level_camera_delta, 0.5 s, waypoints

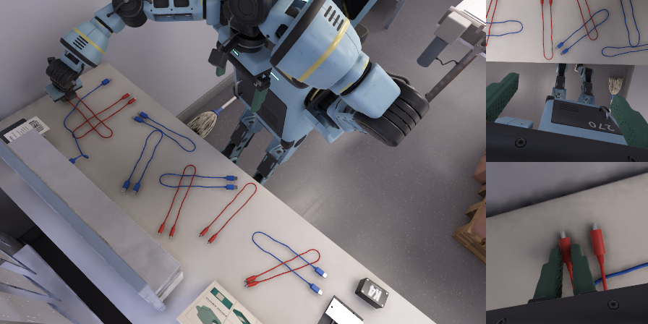R -540 989 798, -33 91 27, 65 1 76, 12. L 63 489 465, 0 100 0, -63 0 77, 110. Base. Camera 1008, 13 86 50, 99 -15 0

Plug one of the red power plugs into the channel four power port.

R502480498501495501488 L500501501500500500500 B500500500
